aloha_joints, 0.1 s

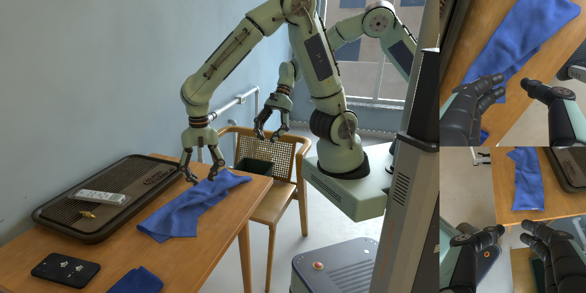R joints -76 54 -32 98 45 66 -40, 293 349 896, -33 50 -80, 84 54 0, 31, tips 0 -27 176, 15 26 178, -15 26 178. L joints 95 -1 12 116 -17 53 -15, 105 667 876, 0 0 -100, -17 -99 0, 30, tips 0 27 176, 15 -26 178, -15 -26 178. Torso joints 400. Camera -782 873 1384, 87 -26 -41, -30 -95 -4
[1.652, -0.021, 0.202, 2.021, -0.300, 0.930, -0.261, 0.20, 0.000, 0.027, 0.176, 0.015, -0.026, 0.178, -0.015, -0.026, 0.178, -1.334, 0.946, -0.559, 1.717, 0.790, 1.145, -0.697, 0.20, 0.000, -0.027, 0.176, 0.015, 0.026, 0.178, -0.015, 0.026, 0.178, 0.400]

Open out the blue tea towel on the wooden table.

[1.684, 0.022, 0.167, 1.963, -0.282, 0.946, -0.499, 0.20, 0.000, 0.027, 0.177, 0.015, -0.026, 0.178, -0.015, -0.026, 0.178, -1.404, 0.984, -0.576, 1.635, 0.676, 1.131, -0.757, 0.20, 0.000, -0.028, 0.176, 0.015, 0.026, 0.178, -0.015, 0.026, 0.178, 0.399]
